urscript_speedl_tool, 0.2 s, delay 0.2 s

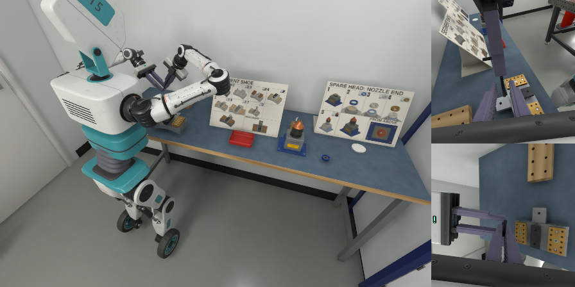R -284 527 1100, -54 79 29, 69 62 -37, 6. L -311 555 1114, 69 62 -37, -47 0 -88, 28. Base. Camera 779, 0 67 75, 100 0 0

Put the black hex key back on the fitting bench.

speedl(in_tool([0.000, 0.000, 0.000, 0.00, 0.00, 0.00]), a=5) # right
rq_move(254) # right
speedl(in_tool([0.000, 0.000, 0.000, 0.00, 0.00, 0.00]), a=5) # left
rq_move(255) # left
set_base([0.000, 0.000, 0.00])
